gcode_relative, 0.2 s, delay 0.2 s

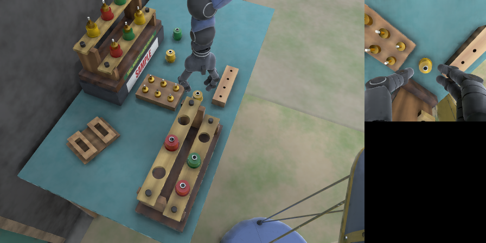R 638 -390 103, -2 0 -100, -78 -63 1, 55, tips 0 -40 177, 15 39 178, -15 38 178. Base. Camera 425 231 944, 20 -46 -86, -90 -43 2

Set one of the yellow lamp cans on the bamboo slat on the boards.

G91 G1 X0.2 Y0.4 Z-0.9 A0.0 B0.0 C0.0 S55.7
